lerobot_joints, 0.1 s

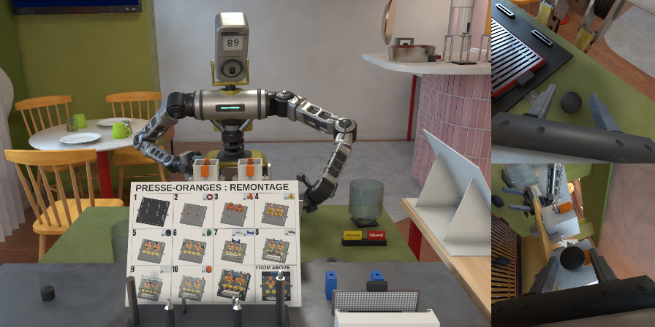R joints -39 41 -15 138 151 -16 145, 287 -85 208, 64 75 13, 0 -17 99, 55. L joints 70 51 -102 78 124 -91 -131, 326 256 54, -66 -38 -64, -50 87 0, 59. Torso joints 351. Base. Camera 1909 116 762, -95 -3 -31, -3 100 -2
{"right_j1.pos": -38.6, "right_j2.pos": 40.6, "right_j3.pos": -14.6, "right_j4.pos": 138.0, "right_j5.pos": 151.3, "right_j6.pos": -15.6, "right_j7.pos": 145.1, "right_grip.pos": 50, "left_j1.pos": 70.0, "left_j2.pos": 51.3, "left_j3.pos": -102.0, "left_j4.pos": 77.8, "left_j5.pos": 124.1, "left_j6.pos": -91.2, "left_j7.pos": -131.4, "left_grip.pos": 54, "t1.pos": 351.2, "forward.pos": 0.0, "left.pos": 0.0, "turn_left.pos": 0.0}

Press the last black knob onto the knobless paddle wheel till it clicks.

{"right_j1.pos": -38.8, "right_j2.pos": 40.6, "right_j3.pos": -14.5, "right_j4.pos": 138.1, "right_j5.pos": 151.3, "right_j6.pos": -15.7, "right_j7.pos": 145.0, "right_grip.pos": 50, "left_j1.pos": 69.8, "left_j2.pos": 51.2, "left_j3.pos": -102.0, "left_j4.pos": 77.7, "left_j5.pos": 124.1, "left_j6.pos": -91.1, "left_j7.pos": -131.5, "left_grip.pos": 54, "t1.pos": 351.2, "forward.pos": 0.1, "left.pos": 0.0, "turn_left.pos": 0.0}
